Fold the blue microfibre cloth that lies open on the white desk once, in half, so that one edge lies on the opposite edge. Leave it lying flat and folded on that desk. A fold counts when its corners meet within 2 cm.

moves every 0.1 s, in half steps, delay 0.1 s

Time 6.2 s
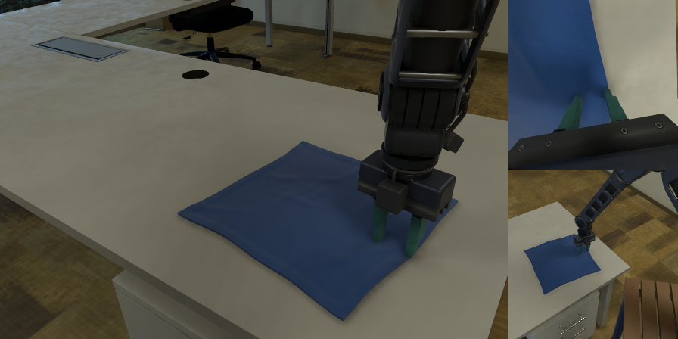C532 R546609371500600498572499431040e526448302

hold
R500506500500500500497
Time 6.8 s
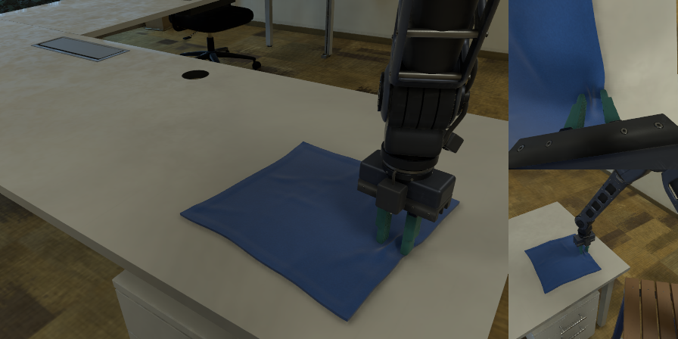C532 R546609371500600498572499431027e526449302

R500506500
R500506500500500500495
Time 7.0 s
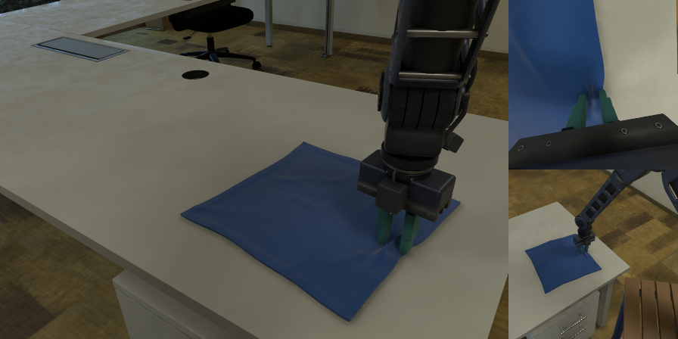C532 R546609371500600498572499431023e526448302

hold
R501504498500500500496
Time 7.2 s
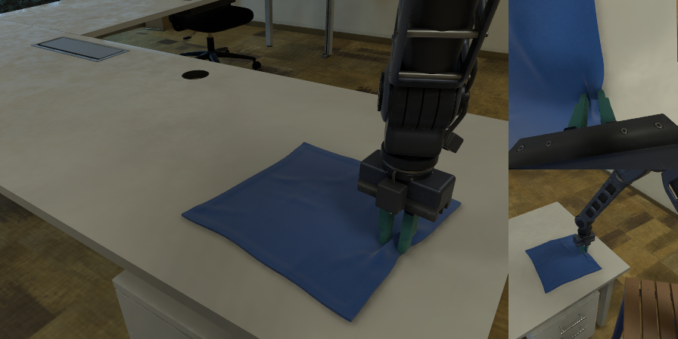C532 R546609372500600498572499431019e526449302

hold
R501504498500500500495
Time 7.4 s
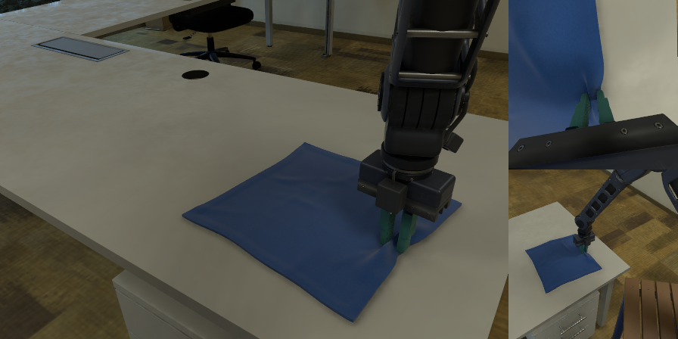C532 R546609372500600498572499431016e526449302

R500506500
R500506500498500499497
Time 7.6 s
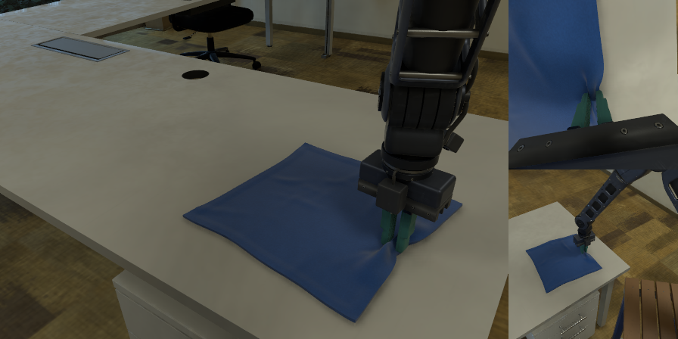C532 R547609371500600498572499431012e526448302

hold
R500506500500500500496
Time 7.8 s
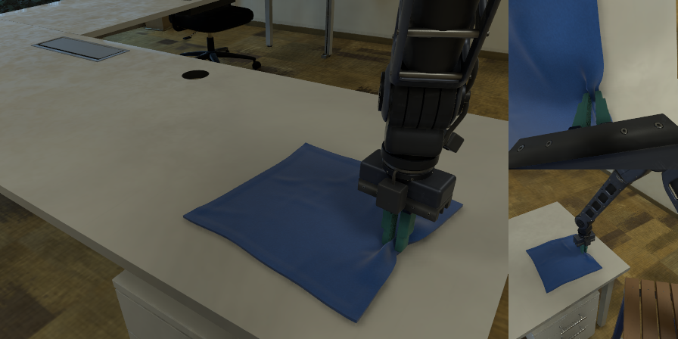C532 R547609371500600498572499431010e526448302

hold
hold
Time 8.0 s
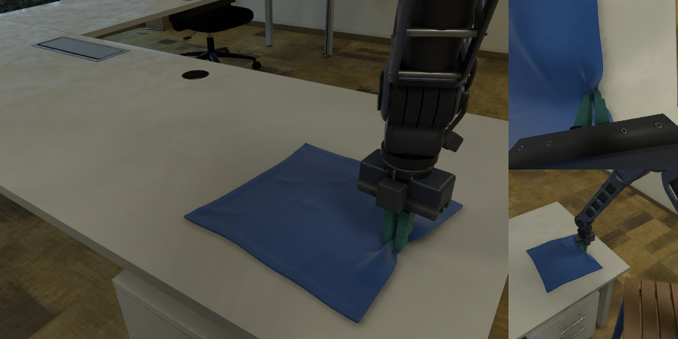C532 R547609372500600498572498431007e526449302

R501504498
hold
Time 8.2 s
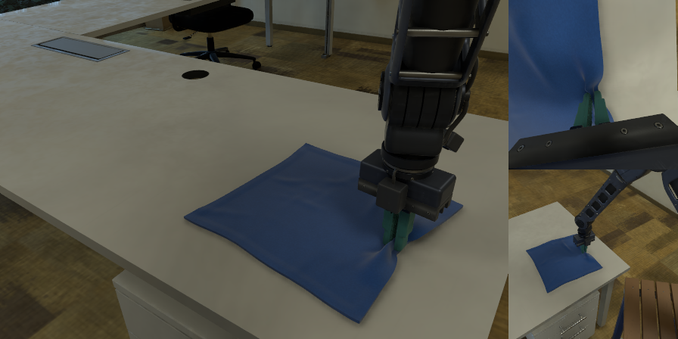C532 R547609372500600498572499431007e526448302

hold
R497496501495500496500
R495488502490500492500
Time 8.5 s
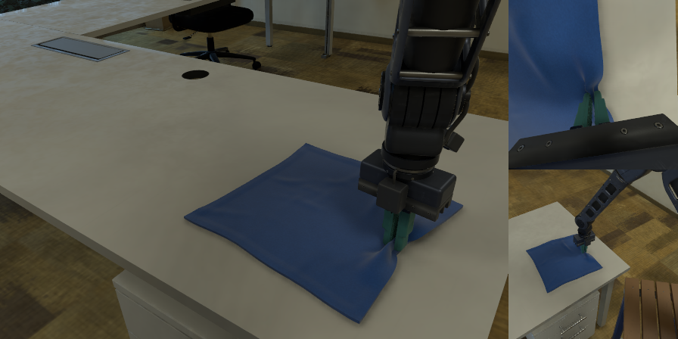C532 R547609372500600498572499431007e526448302

R491480505486500488500
R491476507485500485490
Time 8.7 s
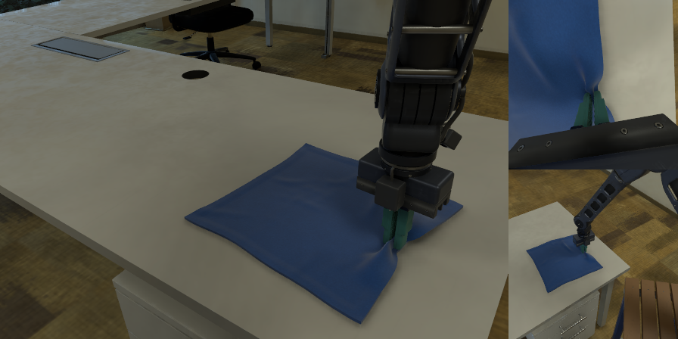C532 R546608372502600496572496431005e524448303

R490474509485500485500
R489474511485500483500
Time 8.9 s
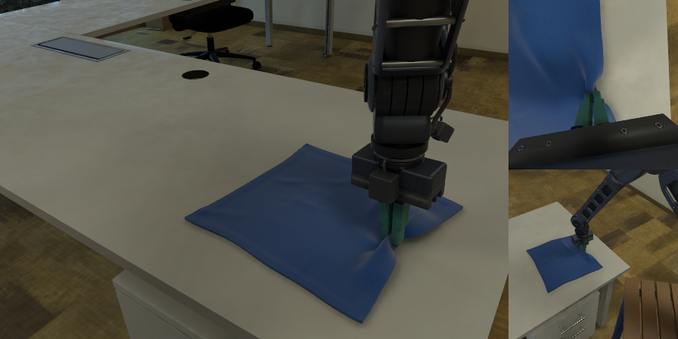C532 R545606372506599492572490431005e520448305

R488474512484500482500
R486476512484500482500
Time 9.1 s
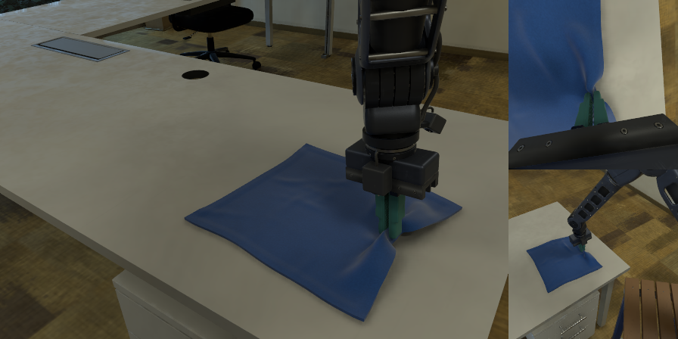C532 R545604373510599488571484432005e515447306

R486478514482500482500
R485480515482500482500
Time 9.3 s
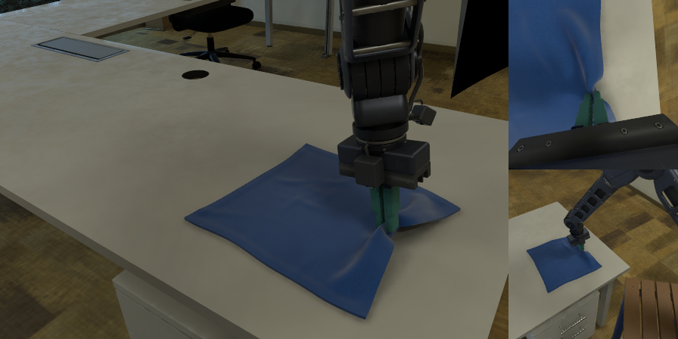C532 R544602374514598484571479433005e510447308

R483482515482500480500
R483482515482500480500
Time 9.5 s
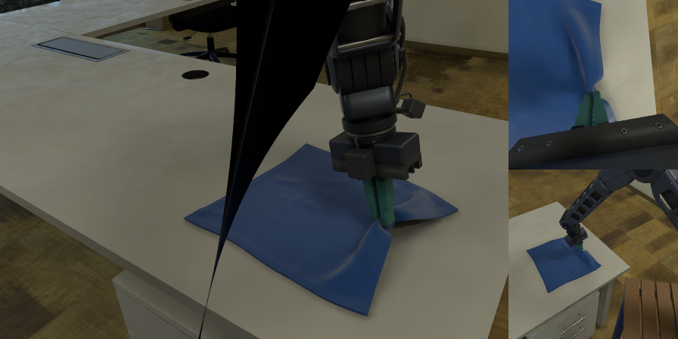C532 R542601375519596478569471434005e505448311

R482482516481500479500
R480482518479500478500
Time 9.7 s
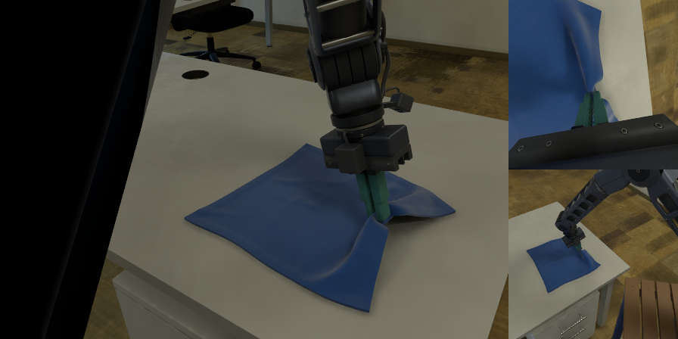C532 R541599376523594475568466435005e500449313

R478482521478500476500
R476482522478500476500
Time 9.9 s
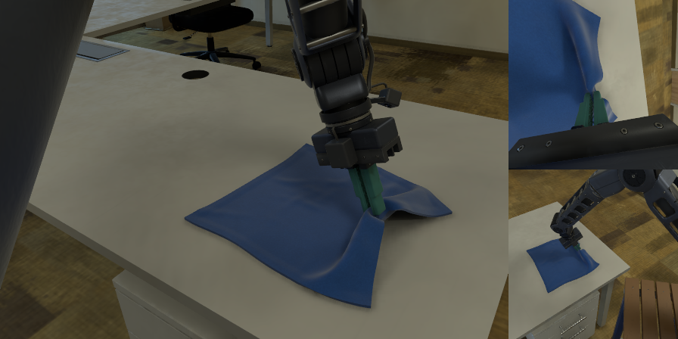C532 R540598378528591470566459437005e496451315

R475486524476500475500
R472488525476500475500
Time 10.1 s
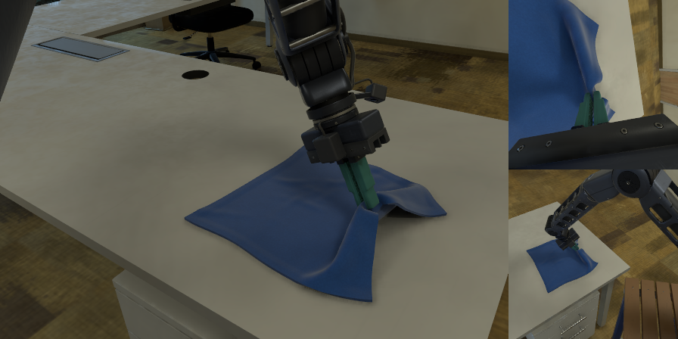C532 R537596380536586464562449441005e491454318

R470488526475500472500
R469488528475500472500
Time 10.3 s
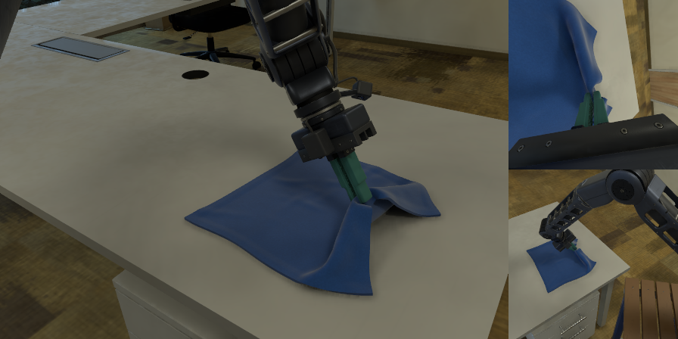C532 R535595382541581458559441444005e486457321

R471488529476500475500
R471492527477500477500
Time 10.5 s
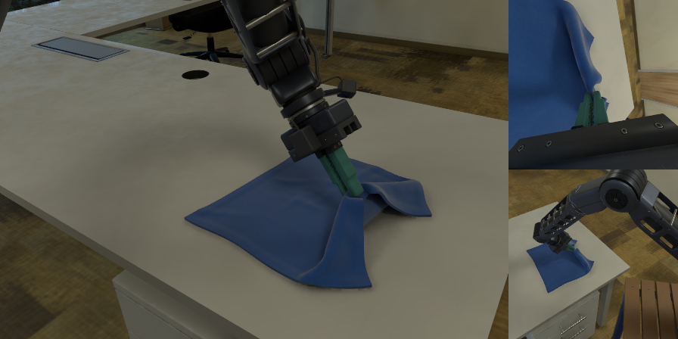C532 R533594384547575453554433448004e481461325

R479494519484500482500
hold
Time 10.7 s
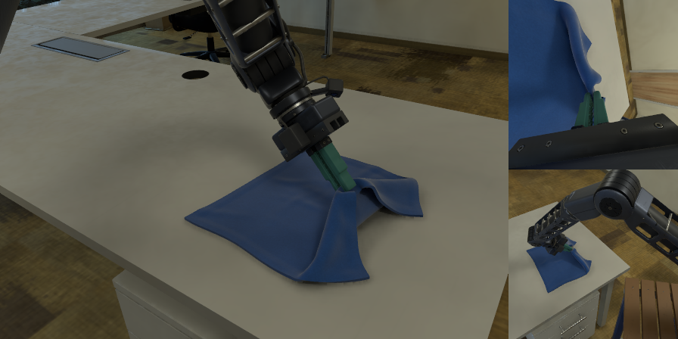C532 R530594386551569448550427453004e477466328

hold
hold
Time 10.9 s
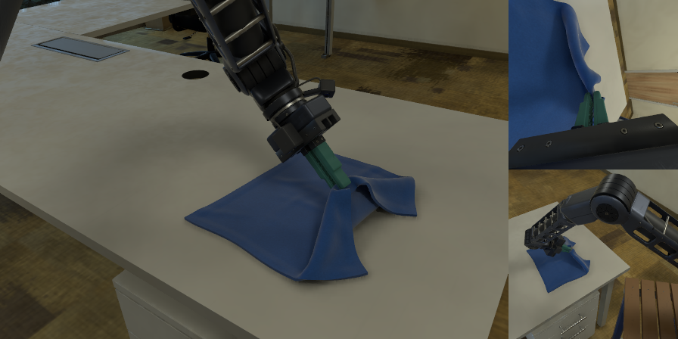C532 R529594387553566447547425454004e474469329

hold
hold
R492506510493500495500
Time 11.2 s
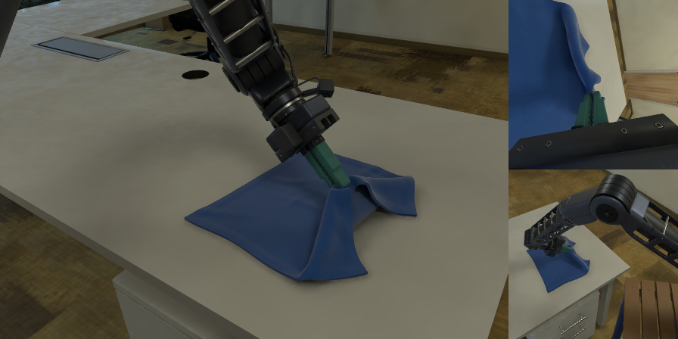C532 R529594387553566447547424455004e474469329

R482510516489500489500
R473514523483500484500
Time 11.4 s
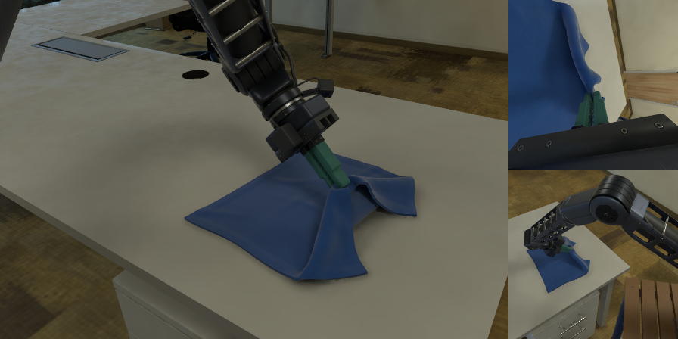C532 R529594388554565446547424455004e474469330

R470514525482500482500
R471512527484500482500
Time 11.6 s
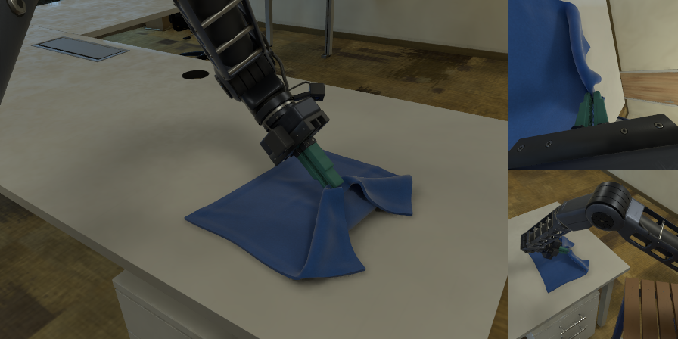C532 R527595390557560443543420459004e471474332

R471512527485498483500
R471512527486498486500
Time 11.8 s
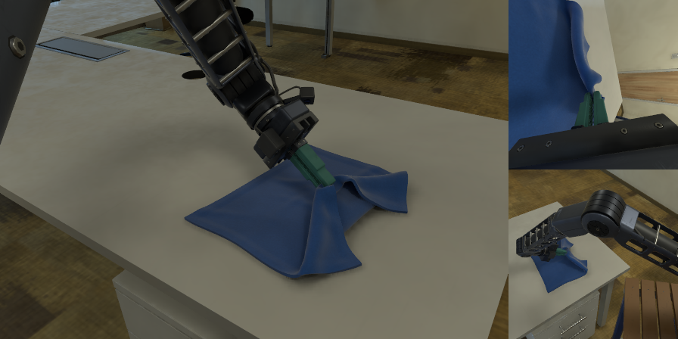C532 R524596392559554441539416462004e469479334

R470512526489500489500
R470512525491500490500
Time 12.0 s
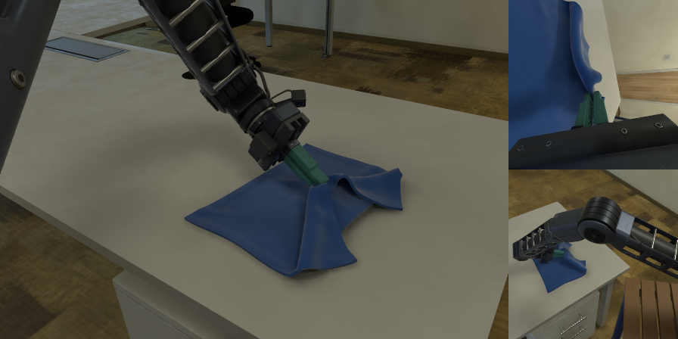C532 R522597394562550439536413466004e466484336

R470510525
R472508525
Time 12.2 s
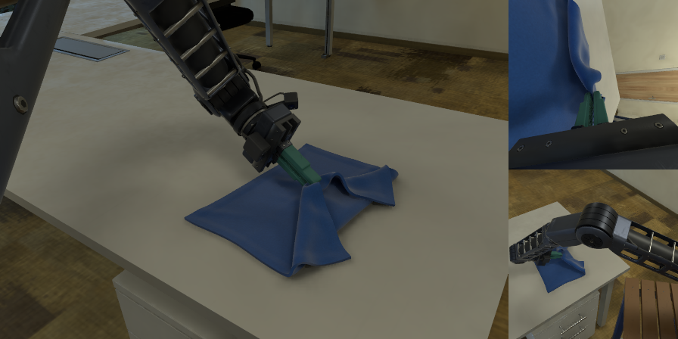C532 R520598396563547438534412467004e464488338

R472508525
R475506524
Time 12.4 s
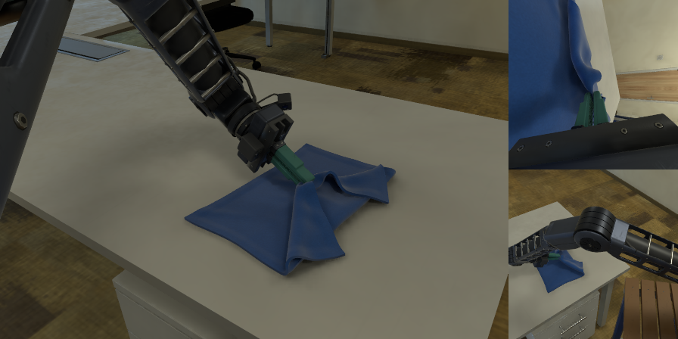C532 R517599398563546438533411468004e463491339

R475506524
R475506524
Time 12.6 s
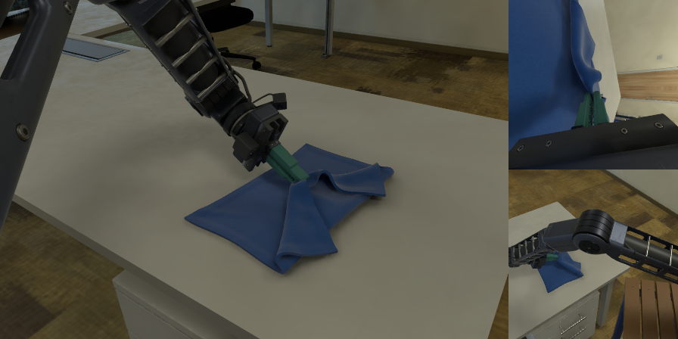C532 R515599400563546438533411468004e462493339

R475508524
R475506524
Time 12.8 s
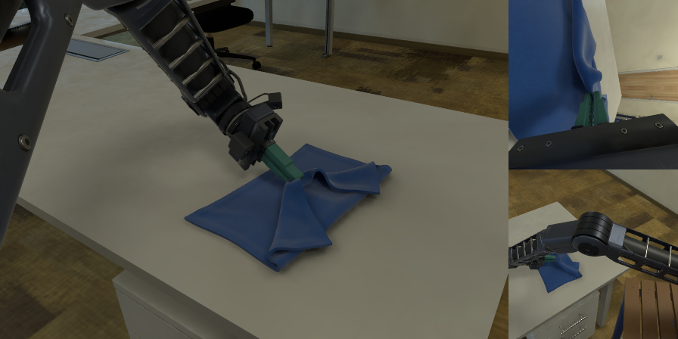C532 R513600402563546438533411468004e462495340

R475506524500500500500
R475506524501500503500
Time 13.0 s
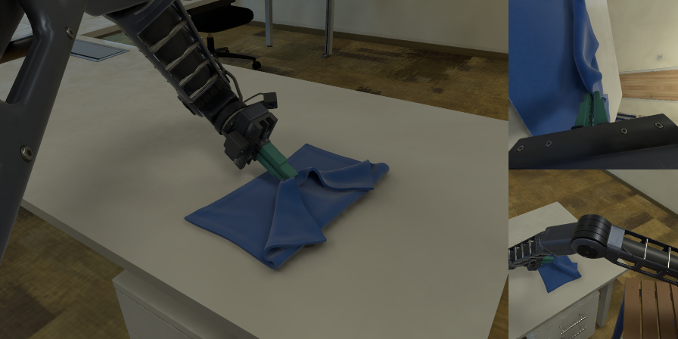C532 R511600404563546438533411468004e461497340

R476506522
R482504516
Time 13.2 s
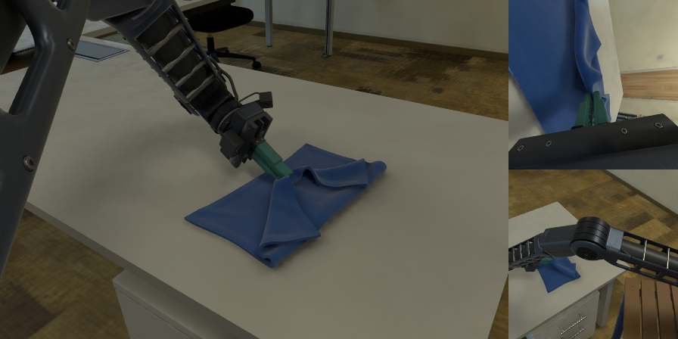C532 R509601406563547438534412468004e461499341

R490502509
hold
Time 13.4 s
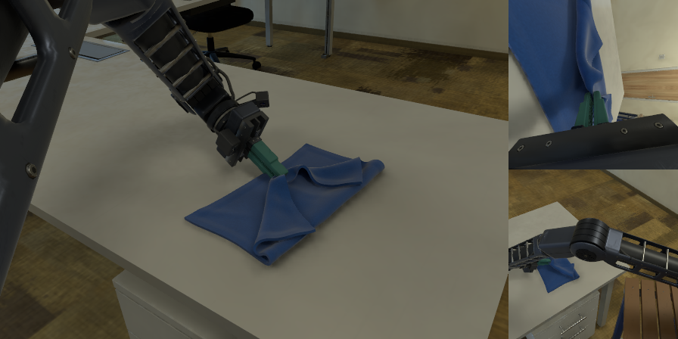C532 R508601408563547438534412468004e460500341

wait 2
R499500502502500501500
R497500503503500503500
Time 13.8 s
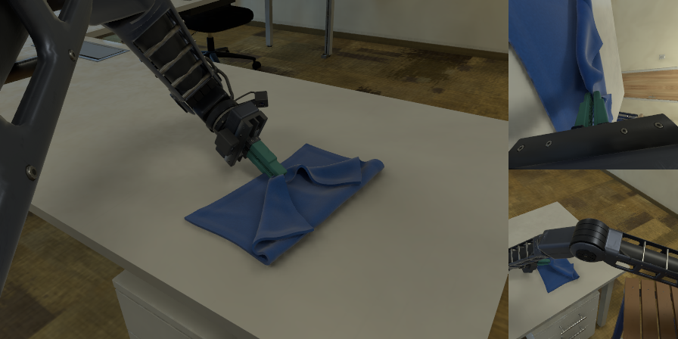C532 R507601408563547438534412468004e460501341

R495504507506500507500
R492506510509500510500
